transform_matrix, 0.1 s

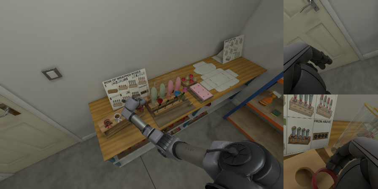R 558 -399 170, 5 -1 -100, 22 -98 2, 46, tips 15 16 124, 23 77 126, 5 76 125, -12 42 57, -28 39 52. L 476 359 253, 0 0 -100, -100 0 0, 96, tips 15 12 123, 26 -105 124, 5 -106 125, -16 -106 122, -40 -102 103. Base. Head -48 52. Camera 210 -56 944, 41 -46 -79, -74 -67 0
right matrix: 0.975 0.218 0.046 0.558 0.218 -0.976 -0.011 -0.399 0.042 0.021 -0.999 0.170; gripper: 0.046; thumb: 0.015 0.016 0.124; index: 0.023 0.077 0.126; middle: 0.005 0.076 0.125; ring: -0.012 0.042 0.057; little: -0.028 0.039 0.052
left matrix: 0.000 -1.000 0.001 0.476 -1.000 0.000 0.001 0.359 -0.001 -0.001 -1.000 0.253; gripper: 0.096; thumb: 0.015 0.012 0.123; index: 0.026 -0.105 0.124; middle: 0.005 -0.106 0.125; ring: -0.016 -0.106 0.122; little: -0.040 -0.102 0.103
base: 0.000 0.000 0.000
head: -0.839 0.908

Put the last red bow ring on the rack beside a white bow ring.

right matrix: 0.973 0.224 0.046 0.582 0.225 -0.974 -0.011 -0.400 0.043 0.021 -0.999 0.158; gripper: 0.031; thumb: 0.017 0.023 0.123; index: 0.023 0.073 0.125; middle: 0.005 0.072 0.124; little: -0.027 0.039 0.052
left matrix: 0.001 -1.000 0.000 0.476 -1.000 -0.001 0.000 0.359 0.000 0.000 -1.000 0.253
